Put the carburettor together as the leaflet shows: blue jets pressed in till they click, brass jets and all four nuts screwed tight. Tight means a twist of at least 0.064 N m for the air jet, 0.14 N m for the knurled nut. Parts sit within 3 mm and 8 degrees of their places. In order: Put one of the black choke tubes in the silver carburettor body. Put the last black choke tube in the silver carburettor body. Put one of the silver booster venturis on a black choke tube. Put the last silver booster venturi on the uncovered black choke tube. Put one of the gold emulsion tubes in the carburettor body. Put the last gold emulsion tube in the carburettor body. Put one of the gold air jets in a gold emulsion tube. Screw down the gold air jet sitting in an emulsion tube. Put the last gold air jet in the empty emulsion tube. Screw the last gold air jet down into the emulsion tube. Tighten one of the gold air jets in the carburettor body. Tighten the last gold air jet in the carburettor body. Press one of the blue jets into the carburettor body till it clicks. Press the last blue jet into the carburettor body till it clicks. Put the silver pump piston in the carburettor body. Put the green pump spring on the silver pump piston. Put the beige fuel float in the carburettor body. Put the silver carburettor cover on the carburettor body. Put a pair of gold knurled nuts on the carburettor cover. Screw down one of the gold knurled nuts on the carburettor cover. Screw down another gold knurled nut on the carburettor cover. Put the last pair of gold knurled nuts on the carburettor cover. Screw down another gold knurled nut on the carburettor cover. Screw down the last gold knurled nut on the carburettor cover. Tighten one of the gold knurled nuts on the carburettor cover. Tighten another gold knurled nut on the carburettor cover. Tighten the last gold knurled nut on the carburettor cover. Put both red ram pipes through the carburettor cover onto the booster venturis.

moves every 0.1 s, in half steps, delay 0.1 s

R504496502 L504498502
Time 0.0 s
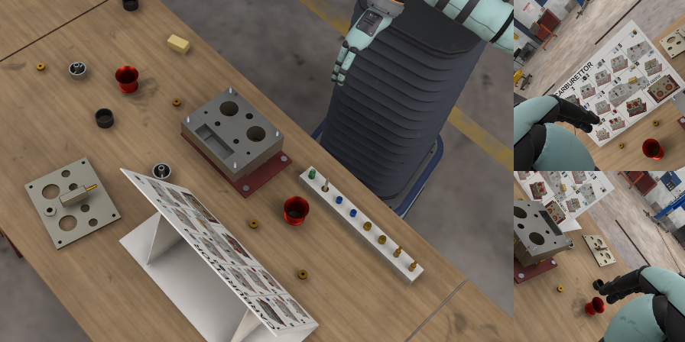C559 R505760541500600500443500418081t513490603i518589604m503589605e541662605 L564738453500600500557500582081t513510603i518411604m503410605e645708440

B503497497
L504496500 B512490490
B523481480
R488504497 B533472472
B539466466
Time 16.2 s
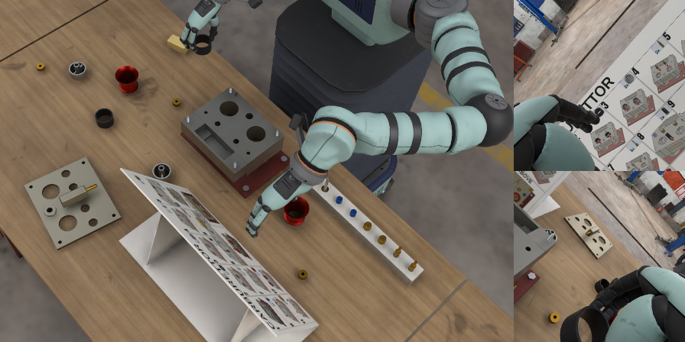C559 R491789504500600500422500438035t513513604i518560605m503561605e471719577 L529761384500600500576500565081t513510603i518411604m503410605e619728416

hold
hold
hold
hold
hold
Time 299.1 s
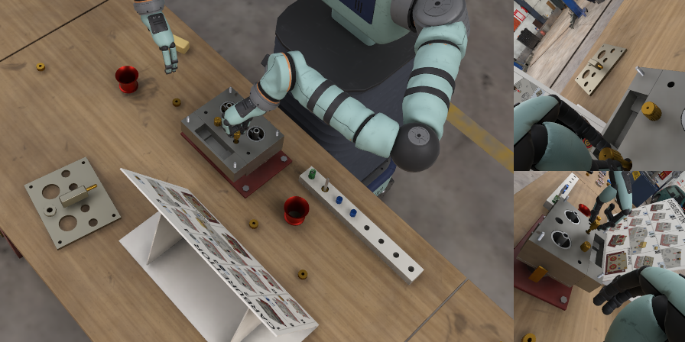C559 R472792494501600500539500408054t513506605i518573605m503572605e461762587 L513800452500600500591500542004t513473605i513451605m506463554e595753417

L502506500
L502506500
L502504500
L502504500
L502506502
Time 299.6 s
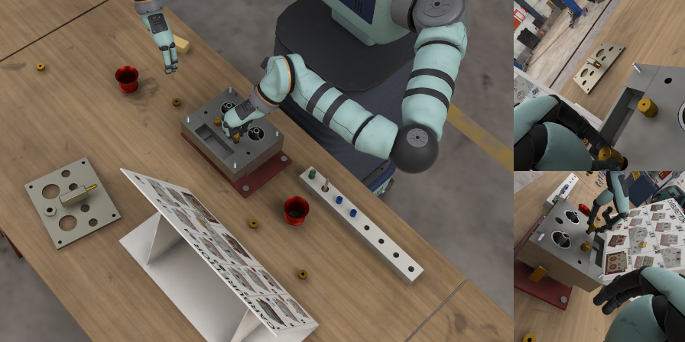C559 R472792494501600500539500408054t513506605i518573605m503572605e461762587 L513802451500600500591500542004t513472604i513450606m506462553e595755417

L504506502
L504506502
L502504500
L502502500
hold
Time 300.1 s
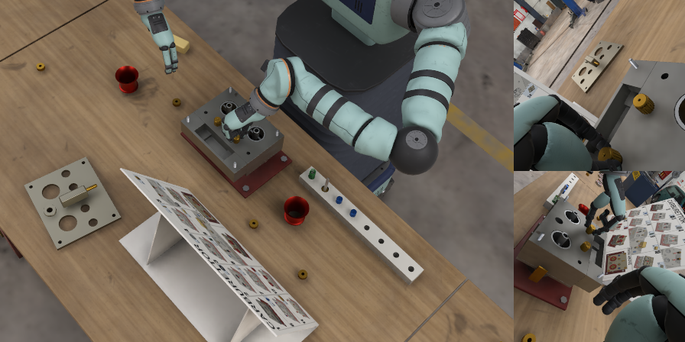C559 R472792494501600500539500408054t513506605i518573605m503572605e461762587 L513804451499600500591501542004t513472604i513450606m506462553e595756417

hold
Lt501495498i501504498m500500501
Lt500504500i500496500m500500502
Lt500505500i500495500
Lm500500502
Lt501502500i499498500m500500502
hold
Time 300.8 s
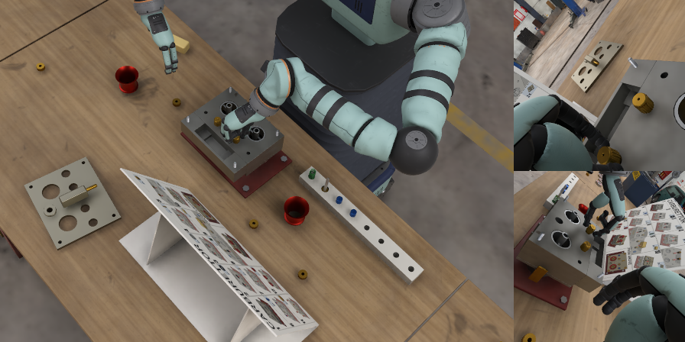C559 R472792494501600500539500408054t513506605i518573605m503572605e461762587 L513804451500600500591500542011t513477604i513445605m506462555e595756417

Lt501499500i500501500m500500502
Lt501495499i501505499
Lt501489498i502511498
Lt500486497i502514497
Lt498488497i502513497m500500501
Lt498489497
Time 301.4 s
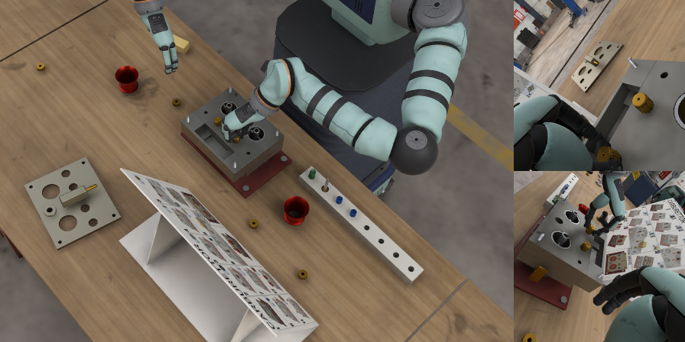C559 R472792494501600500539500408054t513506605i518573605m503572605e461762587 L513804451500600500591500542004t513473604i514450606m506462557e595756417

Lt498488497
Lt498488497i502512496
Lt498487497i503512496
Lt498486497i503513496
hold
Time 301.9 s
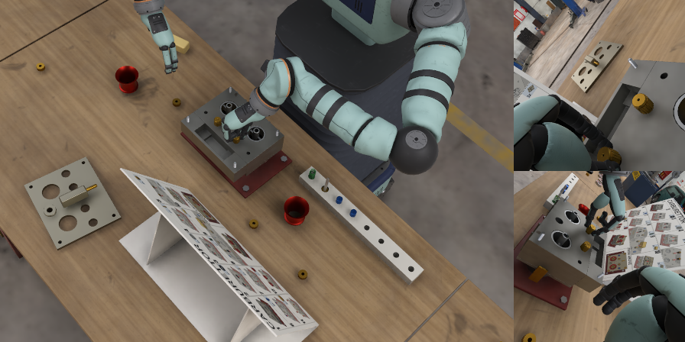C559 R472792494501600500539500408054t513506605i518573605m503572605e461762587 L513804451500600500591500542003t509472604i517451606m506462558e595756417

Lt501486497i501513496
Lt502486497i500513496
Lt496497499i503502499
Lt495500499i504499499
Li504497500
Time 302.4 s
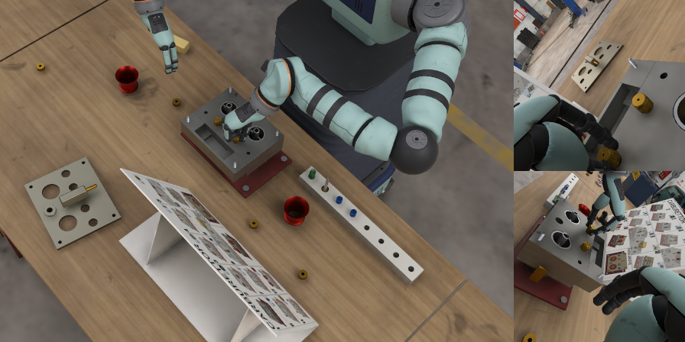C559 R472792494501600500539500408054t513506605i518573605m503572605e461762587 L513804451500600500591500542000t503471604i522453605m506462558e595756417

Lt500503500i501496500
Lt505505500i495494500
Lt510506500i490494500
Lt511505500i490496500
Lt508499500i494502500
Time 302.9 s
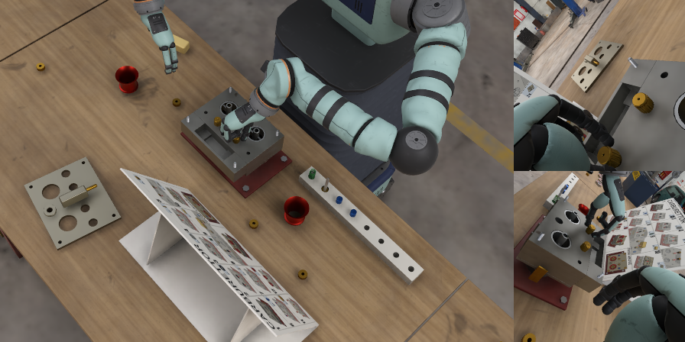C559 R472792494501600500539500408054t513506605i518573605m503572605e461762587 L513804451500600500591500542010t510476604i516446606m506462558e595756417

Lt504492499i498509499
Lt501487497i501514497
Lt498487497i502513497
Li502512496
Li502512496
Lt499488496
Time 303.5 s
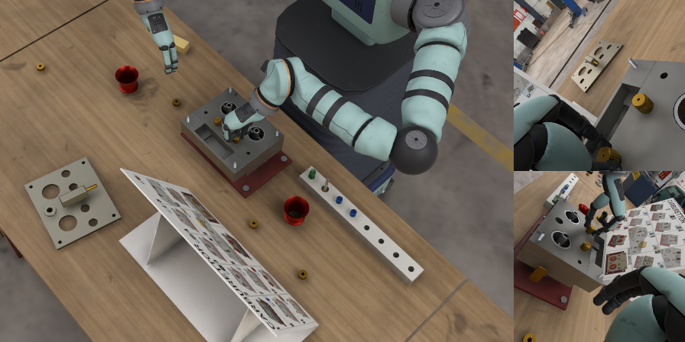C559 R472792494501600500539500408054t513506605i518573605m503572605e461762587 L513804451500600500591500542004t512473604i514450606m506462558e595756417

Lt499487496i503513495
Li503513496
Lt499486497
Lt500485497i501513496
hold
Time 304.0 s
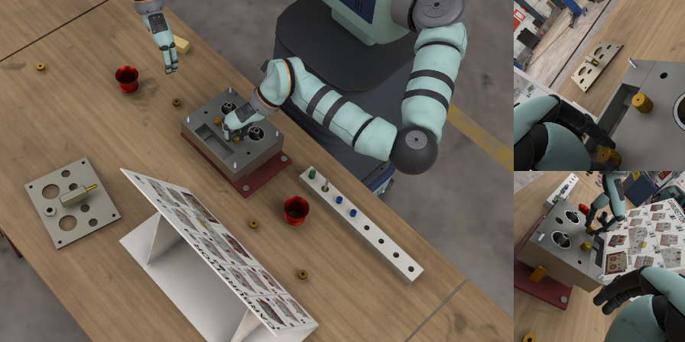C559 R472792494501600500539500408054t513506605i518573605m503572605e461762587 L513804452500600500591500542002t508472605i519452606m506462558e595756417

Lt496496499i502502499
Lt495499500i503499500
Lt495501500i504498500
Lt497502500i502497500
Lt503504500i497495500
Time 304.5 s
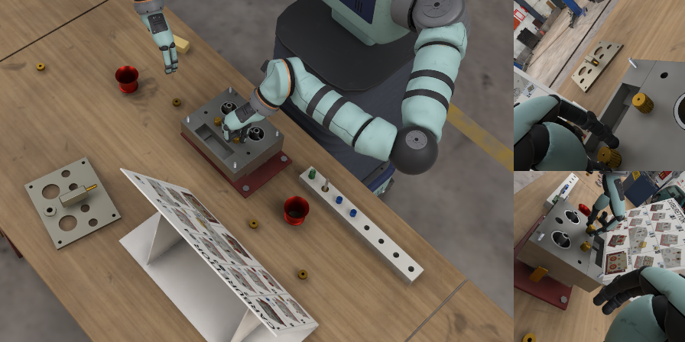C559 R472792494501600500539500408054t513506605i518573605m503572605e461762587 L513804451500600500591500542002t501471605i524451606m506462558e595756417

Lt509506500i492494500
Lt511505500i489496500
Lt509501499i492499499
Lt505495498i497506498
Lt502489497i500512497
